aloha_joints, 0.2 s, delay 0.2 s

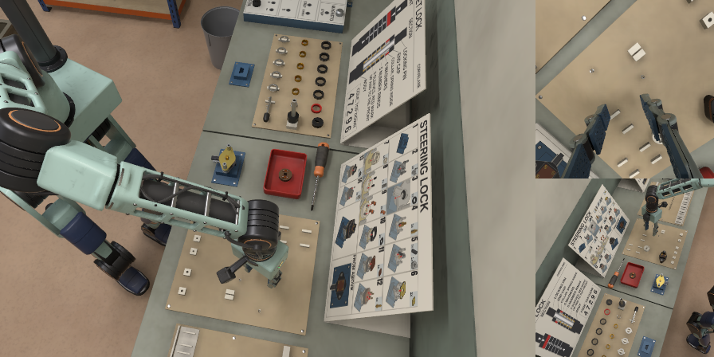R joints 30 64 47 79 -50 59 -58, 619 -25 863, 0 0 -100, -100 9 1, 50. Torso joints 397. Base. Camera 762 -244 1768, -24 42 -87, 87 50 0
[0.520, 1.120, 0.817, 1.381, -0.873, 1.024, -1.010, 0.36, 0.397, 0.000, 0.000, 0.000]

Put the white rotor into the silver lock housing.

[0.454, 1.057, 0.819, 1.522, -0.881, 0.963, -0.921, 0.36, 0.397, 0.000, 0.000, 0.000]
